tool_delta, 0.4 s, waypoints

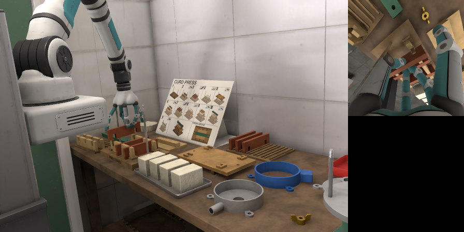R -219 301 1296, 2 100 -2, 61 -3 -79, 7, tips 0 -13 145, 89 -29 145, 6 9 146, -6 9 146, -89 -29 145. Base. Camera 423, -2 21 98, 100 9 0

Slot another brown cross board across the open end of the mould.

R500498505498497500493t500519487i500500500m492485490r507484489l500500500 B500500500
